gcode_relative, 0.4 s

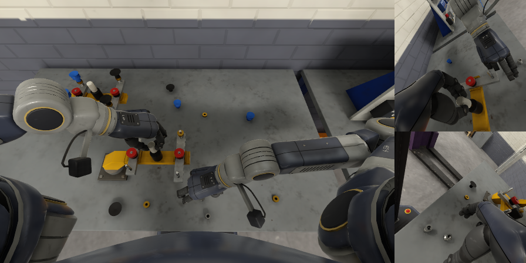R 186 -14 59, 0 0 -100, -17 99 0, 96, tips 15 -10 124, 23 100 125, 6 103 125, -10 40 66, -21 39 59. L 293 124 180, 2 -1 -100, -34 94 -2, 12, tips 15 -33 124, 24 -60 125, 7 -60 125, -10 -43 56, -22 -42 51. Base. Head 0 60. Camera 99 1 595, 50 0 -87, 0 -100 0

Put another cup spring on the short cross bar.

T1 G91 G1 X-1.2 Y-0.7 Z-6.9 A0.0 B0.0 C0.0 S56.6
T1 M100 (thumb) -0.3 16.9 0.4
T1 M100 (index) -0.1 -15.5 0.3
T1 M100 (middle) -0.1 -15.1 0.0
T2 G91 G1 X-0.7 Y0.7 Z-4.3 A0.0 B0.0 C0.0 S0.0
T2 M100 (thumb) 0.5 2.7 0.5
T2 M100 (index) 0.2 -1.0 0.9
T2 M100 (middle) -0.3 -1.0 0.5
